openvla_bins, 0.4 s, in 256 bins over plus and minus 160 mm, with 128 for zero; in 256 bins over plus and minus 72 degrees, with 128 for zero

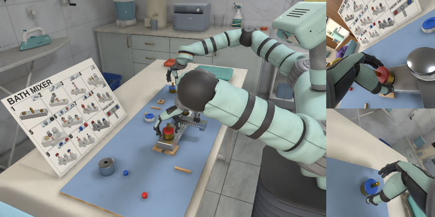R 52 -139 1283, 3 87 50, -50 -42 76, 61, tips 12 2 105, 20 76 106, 6 76 105. L 18 85 889, 4 86 50, 98 -12 14, 50, tips 13 -8 104, 20 -71 105, 5 -70 106. Base. Camera 587, -3 -87 -50

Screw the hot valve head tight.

128 128 129 128 128 128 194 128 128 128 128 128 128 128 128 128 128 128 128 127 86 105 158 128 128 128 128 128 128 128 128 128 128 128 128
